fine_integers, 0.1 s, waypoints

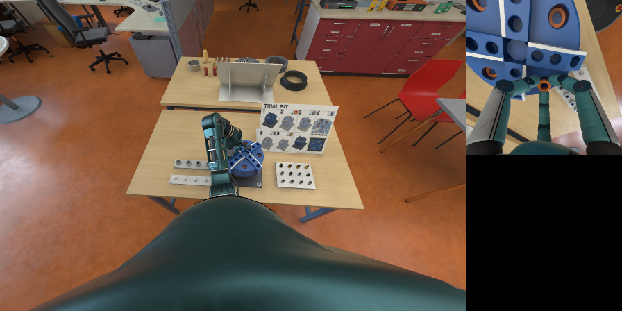R 524 -37 193, 0 0 -100, -28 96 0, 20, tips 0 -17 152, 15 9 153, -17 10 152. Camera 98 -6 846, 52 -5 -85, -9 -100 0
52375,-3699,19304,4414,-31097,-16,1958,0,-1729,15230,1538,888,15255,-1665,961,15229

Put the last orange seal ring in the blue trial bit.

52442,-3554,19396,4414,-31097,-17,500,0,-1305,15042,733,585,14955,-934,601,14928
